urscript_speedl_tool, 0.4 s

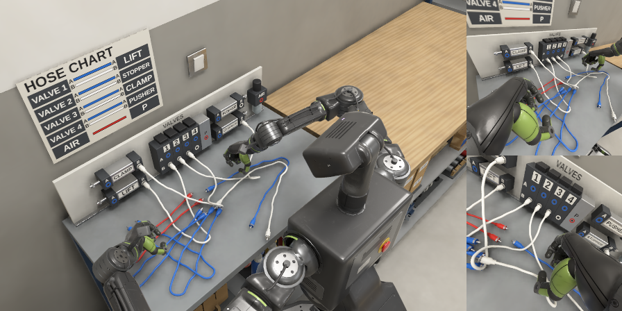R -30 1061 1014, -13 98 -17, -72 2 69, 15, tips 17 26 106, 17 68 107, 7 44 74, -10 40 66, -21 39 59. L -229 965 664, 59 74 31, 46 1 -89, 14, tips 17 -26 107, 17 -68 108, 7 -44 74, -10 -41 66, -21 -39 60. Base. Camera 1147, -3 70 72, 100 4 0

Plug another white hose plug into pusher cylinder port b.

speedl(in_tool([-0.006, -0.008, 0.018, -0.03, -0.02, -0.12]), a=5) # right
rq_move(214) # right
set_thumb([0.000, 0.000, 0.000]) # right
set_index([0.000, 0.000, 0.000]) # right
set_middle([0.000, 0.000, 0.000]) # right
set_ring([0.000, 0.000, 0.000]) # right
set_little([0.000, 0.000, 0.000]) # right
speedl(in_tool([0.000, 0.000, 0.000, 0.00, 0.00, 0.00]), a=5) # left
rq_move(216) # left
set_thumb([0.000, 0.000, 0.000]) # left
set_index([0.000, 0.000, 0.000]) # left
set_middle([0.000, 0.000, 0.000]) # left
set_ring([0.000, 0.000, 0.000]) # left
set_little([0.000, 0.000, 0.000]) # left
set_base([0.000, 0.000, 0.000])
